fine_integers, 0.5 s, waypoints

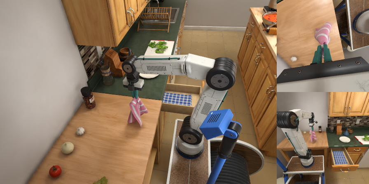R 587 -90 1184, 0 1 -100, -99 12 0, 7. Camera 305 666 1924, 24 -71 -66, -96 -26 -8
58720,-8967,118376,-20761,23532,72,748

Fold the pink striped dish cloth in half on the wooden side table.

54558,-20603,117951,-21180,23255,-5,761
